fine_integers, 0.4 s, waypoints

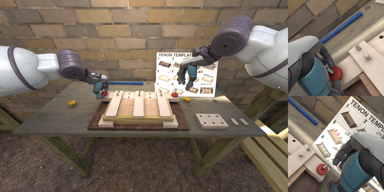R 734 -130 170, 0 0 -100, 94 34 0, 40, tips 21 28 153, 30 88 154, 6 88 155. L 700 329 74, 0 0 -100, -100 -4 0, 19, tips 24 -30 133, 25 -85 135, 9 -55 81. Camera 264 13 423, 79 12 -60, 15 -99 0
73440,-13024,16951,-18013,-25684,-14,3971,2143,2798,15332,2963,8817,15444,577,8801,15498,69985,32931,7368,22682,-21736,-19,1905,2448,-3045,13306,2535,-8503,13491,860,-5477,8128

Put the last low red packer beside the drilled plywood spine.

73439,-13034,16949,-18013,-25683,-15,3980,2152,2776,15338,2959,8791,15499,576,8795,15502,70016,32876,6783,22683,-21746,-6,1551,2475,-3127,13234,2579,-8105,13370,879,-5425,8159
